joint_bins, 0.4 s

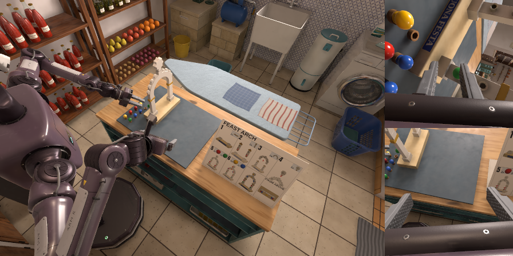R joints 59 104 -21 138 -61 25 -67, 413 -253 372, 58 41 -71, 57 -82 0, 110. L joints 51 79 -83 120 -2 -12 -11, 524 192 100, 72 -48 -50, 48 -17 86, 31. Torso joints 780. Base. Camera 254 -610 968, 39 44 -81, 80 -60 6

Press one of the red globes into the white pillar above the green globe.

128 128 128 128 128 128 128 255 142 132 135 140 82 106 103 72 128 128 128 128
